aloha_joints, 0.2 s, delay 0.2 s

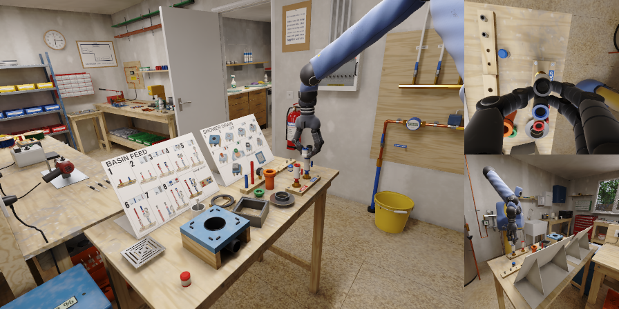R joints 21 138 -70 107 -43 33 -49, 178 -919 151, -3 2 -100, -66 75 3, 22, tips 0 -23 175, 15 22 177, -15 21 177. Torso joints 636. Base. Camera 639 89 560, -10 -93 -35, -99 14 -7
[0.367, 2.407, -1.216, 1.864, -0.746, 0.570, -0.858, 0.14, 0.000, -0.023, 0.175, 0.015, 0.022, 0.177, -0.015, 0.021, 0.177, 0.636, 0.000, 0.000, 0.000]

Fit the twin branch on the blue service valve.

[0.369, 2.408, -1.216, 1.866, -0.744, 0.567, -0.857, 0.18, 0.000, -0.027, 0.176, 0.015, 0.025, 0.177, -0.015, 0.025, 0.177, 0.636, 0.000, 0.000, 0.000]
